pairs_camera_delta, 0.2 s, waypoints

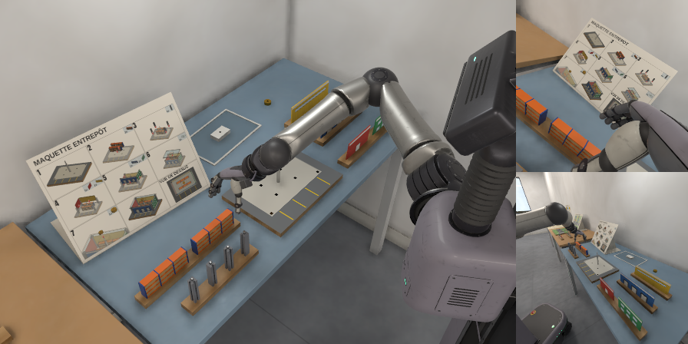R -81 72 1234, -22 86 46, -76 -44 47, 73, tips 13 -4 105, 18 81 106, 3 83 105, -10 83 102. Base. Camera 1809, -1 -72 -69

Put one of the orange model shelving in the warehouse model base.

position x=-17 y=+19 z=+39 rotation rx=+0.0 ry=+0.4 rz=+0.3 grip=-20 thumb thumb_x=+0 thumb_y=+12 thumb_z=+0 index index_x=+0 index_y=-10 index_z=+0 middle middle_x=+0 middle_y=-12 middle_z=+0 ring ring_x=+0 ring_y=-11 ring_z=+0 | base forward=+0 left=+0 turn_left=+0.0
